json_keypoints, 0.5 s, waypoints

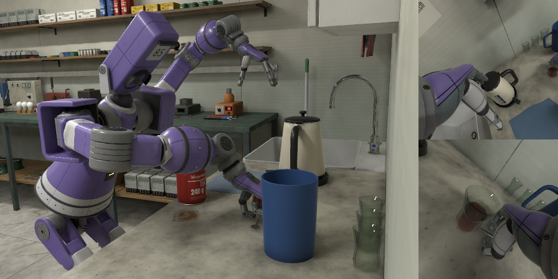R 593 -83 -4, 0 0 -100, 99 12 0, 9, tips 18 30 106, 18 64 108, 6 43 74, -10 40 66. L 476 267 341, 0 0 -100, -100 0 0, 96, tips 15 12 123, 21 -106 124, 4 -106 125, -13 -107 122. Camera 888 -1010 415, -42 89 -20, 91 42 -4
{"right": {"points": [593.0, -83.9, 116.2, 578.9, -85.2, -3.8, 607.9, -81.8, -3.7], "thumb": [17.6, 29.7, 106.2], "index": [17.5, 64.4, 107.9], "middle": [6.1, 43.3, 73.9], "ring": [-10.0, 40.5, 65.9]}, "left": {"points": [475.6, 267.2, 460.9, 417.7, 267.1, 340.9, 533.7, 267.3, 340.9], "thumb": [15.0, 12.0, 123.1], "index": [21.1, -105.7, 124.2], "middle": [4.0, -106.2, 125.3], "ring": [-12.6, -106.9, 121.5]}}

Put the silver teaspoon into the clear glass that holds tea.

{"right": {"points": [593.5, -84.2, 113.9, 582.5, -84.9, -6.1, 604.5, -82.2, -6.1], "thumb": [17.6, 34.7, 106.2], "index": [18.6, 60.2, 107.4], "middle": [6.0, 43.7, 73.9], "ring": [-10.0, 40.3, 65.5]}, "left": {"points": [475.9, 267.1, 460.8, 417.9, 267.1, 340.8, 533.9, 267.2, 340.8]}}
